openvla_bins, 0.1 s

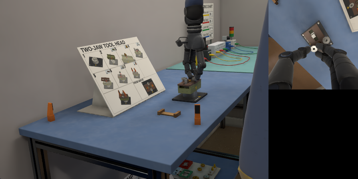R 261 -65 1263, 7 97 25, -30 -22 93, 14, tips 0 -19 176, 15 17 178, -15 17 177. Camera 1233, -7 -97 -25

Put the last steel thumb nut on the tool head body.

128 127 128 127 111 124 27 128 128 128 128 129 128 128 128 128
